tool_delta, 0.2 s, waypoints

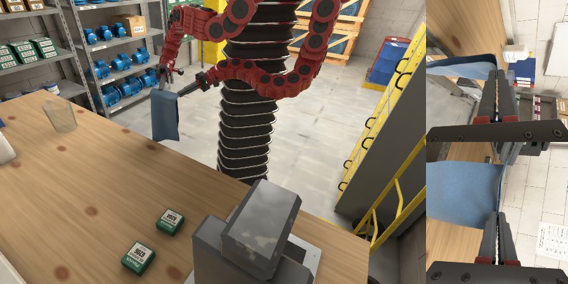R -235 459 982, 0 25 -97, 0 -97 -25, 3. L -136 458 942, -85 34 -40, -31 -94 -15, 3. Camera 1583, 1 62 79, 100 -2 0

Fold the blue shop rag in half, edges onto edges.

R479499537501503498501 L520501532500504498501
